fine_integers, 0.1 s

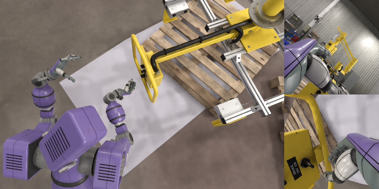R 624 -182 591, 93 -38 3, -13 -40 -91, 28, tips 15 26 124, 21 68 126, 4 68 125, -12 69 122. L 529 83 967, -14 -99 6, -92 11 -38, 96, tips 15 12 123, 21 -106 124, 4 -106 125, -13 -107 122. Camera 228 -306 1781, 25 3 -97, 13 -99 0
62421,-18245,59116,-13623,12966,-18076,2751,1523,2579,12441,2095,6831,12563,406,6829,12517,-1245,6889,12174,52896,8316,96731,8487,-14756,14203,9600,1502,1195,12310,2112,-10563,12425,398,-10616,12531,-1257,-10692,12153

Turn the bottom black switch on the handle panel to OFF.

62755,-18386,58704,-13630,12975,-17886,2807,1506,2631,12434,2094,6848,12566,407,6872,12568,-1247,6883,12177,52886,8319,96718,8480,-14748,14202,9600,1502,1195,12310,2112,-10563,12425,398,-10616,12531,-1257,-10692,12153
